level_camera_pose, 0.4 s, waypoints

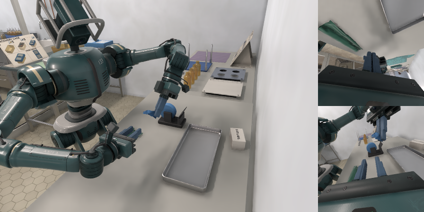R -110 425 604, 46 12 88, 89 0 -46, 25. L -26 387 655, -43 80 -42, 39 -26 -88, 2. Base. Camera 1440, -2 48 88, 100 5 0
R473606401546512588589500454025 L493597414457580458539474412002 B500500500

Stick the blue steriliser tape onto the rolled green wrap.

R471604399545510589589500455025 L490597414450567445554475420004
